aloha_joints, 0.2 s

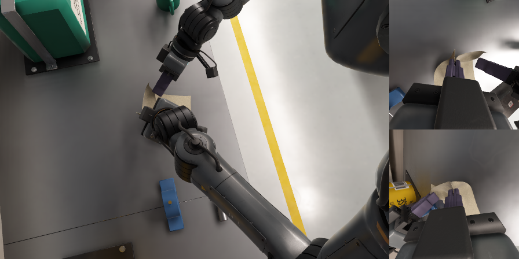R joints -21 13 -26 94 -14 -27 62, 320 -40 65, 47 48 -74, -19 -76 -62, 2. L joints -4 25 -47 96 -12 -43 45, 336 41 73, 36 -36 -86, -39 -90 22, 2. Torso joints 735. Base. Camera 228 302 875, -1 -28 -96, -100 -4 2
[-0.074, 0.440, -0.827, 1.679, -0.205, -0.745, 0.784, 0.02, -0.368, 0.227, -0.455, 1.638, -0.248, -0.478, 1.077, 0.02, 0.735, 0.000, 0.000, 0.000]

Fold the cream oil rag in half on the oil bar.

[-0.079, 0.446, -0.832, 1.683, -0.184, -0.732, 0.775, 0.00, -0.369, 0.229, -0.452, 1.636, -0.253, -0.464, 1.078, 0.06, 0.735, 0.000, 0.000, 0.000]
